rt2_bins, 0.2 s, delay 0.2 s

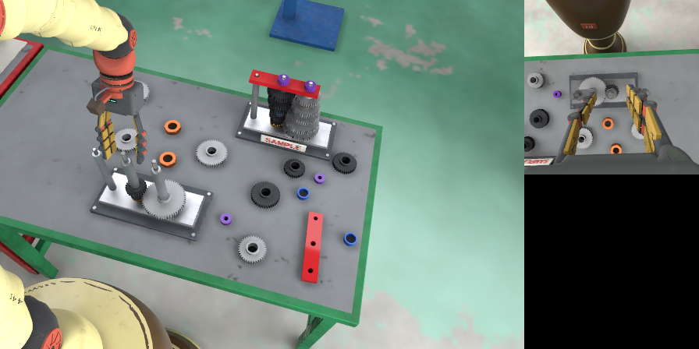R 473 95 224, -30 -2 -95, -4 100 0, 63. Base. Camera 31 -310 1007, 53 9 -85, 28 -96 7

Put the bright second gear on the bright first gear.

0 150 140 125 129 124 135 56 128 128 128
